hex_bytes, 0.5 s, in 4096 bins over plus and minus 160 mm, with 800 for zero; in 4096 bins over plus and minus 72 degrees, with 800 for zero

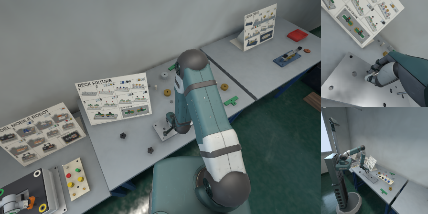R 62 883 428, 1 100 5, -28 -5 96, 6, tips 16 36 124, 24 54 125, 7 60 125. Base. Head 2 58. Camera 947, 0 85 53, 100 0 0

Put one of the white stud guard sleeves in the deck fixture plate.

7FA7FA843800800800FFF7FE79183180B820810803849825800800800800800
